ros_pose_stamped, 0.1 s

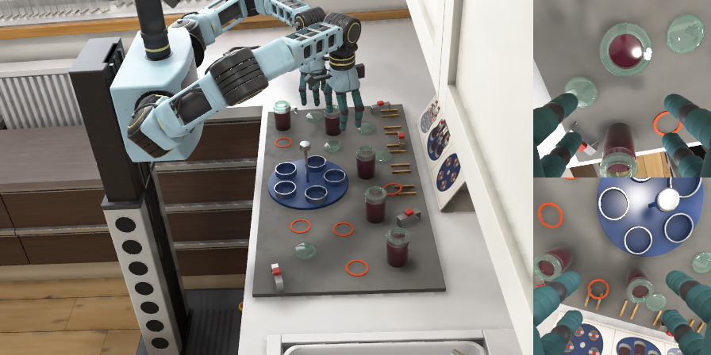R 496 -82 239, 0 0 -100, -34 94 0, 67, tips 19 -41 131, 19 43 131, -19 43 131, -19 -43 131. L 421 210 137, -1 0 -100, -22 -97 0, 68, tips 19 41 131, 19 -43 132, -19 -43 132, -19 43 131. Base. Camera 456 -1433 1064, -10 80 -59, 99 5 -9
right_pose: {position: {x: 0.4958, y: -0.0816, z: 0.2387}, orientation: {x: 0.171, y: -0.985, z: -0.001, w: 0.001}}
right_gripper: {position: 0.0674}
right_thumb: {thumb_x: 0.0186, thumb_y: -0.0407, thumb_z: 0.1313}
right_index: {index_x: 0.0186, index_y: 0.0429, index_z: 0.1314}
right_middle: {middle_x: -0.0186, middle_y: 0.0429, middle_z: 0.1314}
right_ring: {ring_x: -0.0186, ring_y: -0.0429, ring_z: 0.1314}
left_pose: {position: {x: 0.4212, y: 0.2104, z: 0.1373}, orientation: {x: -0.994, y: 0.113, z: 0.007, w: 0.000}}
left_gripper: {position: 0.0683}
left_thumb: {thumb_x: 0.0186, thumb_y: 0.0413, thumb_z: 0.1314}
left_index: {index_x: 0.0186, index_y: -0.0433, index_z: 0.1315}
left_middle: {middle_x: -0.0186, middle_y: -0.0433, middle_z: 0.1315}
left_ring: {ring_x: -0.0186, ring_y: 0.0434, ring_z: 0.1315}
base: {forward: 0.0000, left: 0.0000, turn_left: 0.000}

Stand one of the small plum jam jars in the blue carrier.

right_pose: {position: {x: 0.5158, y: -0.1339, z: 0.2171}, orientation: {x: 0.269, y: -0.963, z: 0.003, w: 0.001}}
right_gripper: {position: 0.0582}
right_thumb: {thumb_x: 0.0186, thumb_y: -0.0357, thumb_z: 0.1313}
right_index: {index_x: 0.0186, index_y: 0.0389, index_z: 0.1314}
right_middle: {middle_x: -0.0186, middle_y: 0.0389, middle_z: 0.1314}
right_ring: {ring_x: -0.0186, ring_y: -0.0389, ring_z: 0.1314}
left_pose: {position: {x: 0.4631, y: 0.1969, z: 0.1236}, orientation: {x: -0.999, y: 0.039, z: -0.001, w: 0.003}}
left_gripper: {position: 0.0588}
left_thumb: {thumb_x: 0.0186, thumb_y: 0.0373, thumb_z: 0.1314}
left_index: {index_x: 0.0186, index_y: -0.0393, index_z: 0.1315}
left_middle: {middle_x: -0.0186, middle_y: -0.0393, middle_z: 0.1315}
left_ring: {ring_x: -0.0186, ring_y: 0.0394, ring_z: 0.1315}
base: {forward: 0.0000, left: 0.0002, turn_left: 0.000}
